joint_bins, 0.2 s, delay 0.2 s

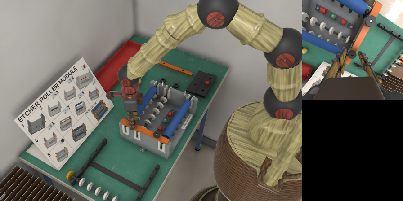R joints -15 16 38 92 0 34 166, 553 144 140, 0 0 -100, -49 87 0, 40. Torso joints 361. Base. Camera 95 818 1232, 31 -57 -76, -88 -48 0

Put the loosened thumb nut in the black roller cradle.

128 128 128 128 128 128 128 35 128 128 128 128
